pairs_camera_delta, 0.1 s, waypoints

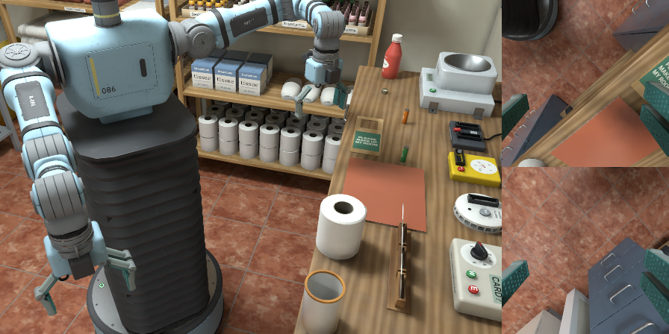R -279 228 768, -1 81 59, 88 -28 39, 120. L 182 -148 1161, -1 81 59, 88 -28 39, 120. Camera 705, 1 -81 -59

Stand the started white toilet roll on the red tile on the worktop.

R: position x=+1 y=+1 z=+0 | L: position x=+15 y=+10 z=-7
